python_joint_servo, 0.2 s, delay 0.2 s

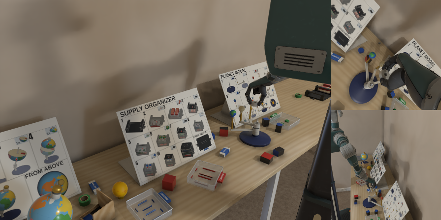R joints 46 102 -115 122 -35 -30 123, 240 -406 198, 1 0 -100, 99 -13 1, 24, tips 14 27 124, 24 65 125, 7 66 125, -10 43 55, -22 41 51. Torso joints 904. Base. Camera -50 750 709, 51 -74 -44, -83 -56 -2
arm.servo_j([0.798, 1.780, -2.011, 2.136, -0.612, -0.515, 2.155])
arm.gripper.move(0.024)
arm.move_thumb(0.014, 0.027, 0.124)
arm.move_index(0.024, 0.065, 0.125)
arm.move_middle(0.007, 0.066, 0.125)
arm.move_ring(-0.010, 0.043, 0.055)
arm.move_little(-0.022, 0.041, 0.051)
torso.move(0.904)
base.move(0.000, 0.000, 0.000)

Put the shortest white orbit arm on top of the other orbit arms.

arm.servo_j([0.785, 1.653, -2.161, 2.063, -0.729, -0.697, 2.372])
arm.gripper.move(0.009)
arm.move_thumb(0.015, 0.045, 0.118)
arm.move_index(0.023, 0.057, 0.123)
arm.move_middle(0.006, 0.056, 0.121)
arm.move_ring(-0.010, 0.044, 0.055)
arm.move_little(-0.021, 0.041, 0.051)
